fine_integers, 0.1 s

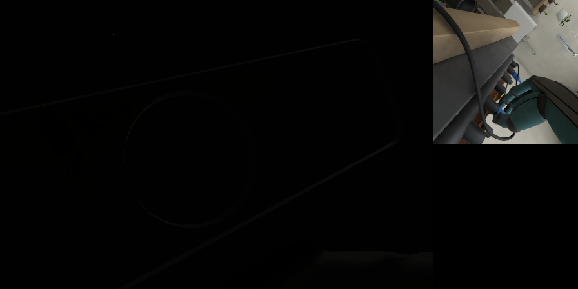R 597 132 924, 99 14 2, -14 99 2, 7, tips 13 30 104, 19 49 105, 3 50 105. Base. Camera -13 176 1544, 71 -32 -63, -40 -91 0
59659,13244,92370,-930,15476,1318,723,1335,2987,10444,1885,4908,10535,309,5032,10549,0,0,0

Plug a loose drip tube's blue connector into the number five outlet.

59682,13185,92921,-928,15480,1326,0,2051,5198,9519,1716,3621,10000,354,4252,10211,-7,24,0
